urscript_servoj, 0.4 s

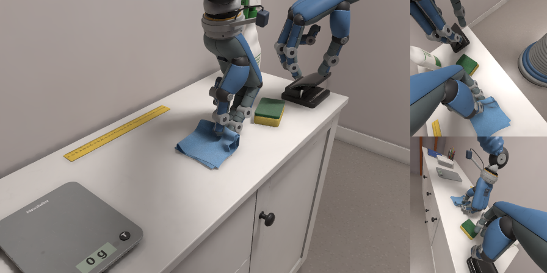R joints 137 29 15 109 -19 -6 -37, 677 -247 131, 0 0 -100, 77 64 0, 43, tips 26 40 198, 42 110 199, 11 109 200, -18 65 107. L joints 103 -12 31 43 -25 -61 -60, 762 -6 37, 0 50 -86, 2 86 50, 0, tips 26 -61 198, 42 -85 200, 11 -88 199, -19 -68 92. Torso joints 249. Camera 341 564 472, 54 -64 -55, -77 -64 -1
servoj([2.3833, 0.5045, 0.2698, 1.8980, -0.3308, -0.0985, -0.6420]) # right
rq_move(183) # right
set_thumb([0.026, 0.040, 0.198]) # right
set_index([0.042, 0.110, 0.199]) # right
set_middle([0.011, 0.109, 0.200]) # right
set_ring([-0.018, 0.065, 0.107]) # right
servoj([1.7894, -0.2097, 0.5452, 0.7557, -0.4318, -1.0572, -1.0552]) # left
rq_move(255) # left
set_thumb([0.026, -0.061, 0.198]) # left
set_index([0.042, -0.085, 0.200]) # left
set_middle([0.011, -0.088, 0.199]) # left
set_ring([-0.019, -0.068, 0.092]) # left
set_torso([0.249])

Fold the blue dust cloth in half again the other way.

servoj([2.3827, 0.5044, 0.2701, 1.8972, -0.3308, -0.0989, -0.6421]) # right
rq_move(182) # right
set_index([0.042, 0.110, 0.200]) # right
servoj([1.7884, -0.2101, 0.5450, 0.7538, -0.4318, -1.0583, -1.0556]) # left
rq_move(158) # left
set_thumb([0.027, -0.033, 0.198]) # left
set_index([0.042, -0.117, 0.200]) # left
set_middle([0.011, -0.118, 0.200]) # left
set_ring([-0.019, -0.065, 0.107]) # left
